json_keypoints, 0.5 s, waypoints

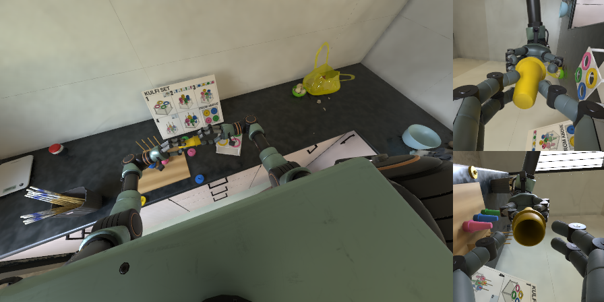R 509 -48 253, 2 100 -3, 0 3 100, 55, tips 0 -37 145, 12 35 147, -12 35 147. L 508 42 249, 0 -99 14, 0 -14 -99, 21, tips 0 20 145, 12 -18 146, -12 -18 146. Base. Head -20 61. Camera 116 -22 832, 45 -16 -88, -33 -94 0
{"right": {"points": [507.4, -167.7, 256.6, 509.2, -48.8, 215.5, 509.2, -46.7, 290.8], "thumb": [0.0, -37.1, 145.3], "index": [11.5, 35.4, 146.9], "middle": [-11.5, 35.4, 146.9]}, "left": {"points": [507.9, 161.3, 231.8, 508.1, 39.6, 228.5, 508.2, 45.3, 268.6], "thumb": [0.0, 19.5, 145.3], "index": [11.5, -17.9, 146.0], "middle": [-11.5, -18.3, 146.2]}, "base": [0.0, 0.0, 0.000], "head": [-0.340, 1.070]}

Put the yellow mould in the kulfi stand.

{"right": {"points": [506.9, -150.5, 256.6, 509.1, -31.7, 215.0, 508.8, -29.4, 290.7], "thumb": [0.0, -37.2, 145.6], "index": [11.5, 35.7, 146.9], "middle": [-11.5, 35.7, 146.9]}, "left": {"points": [508.1, 161.2, 231.9, 508.3, 40.6, 235.6, 508.3, 44.3, 261.6], "thumb": [0.0, 11.0, 142.6], "index": [11.5, -12.2, 144.2], "middle": [-11.5, -13.1, 144.9]}, "base": [0.0, 0.1, 0.000]}
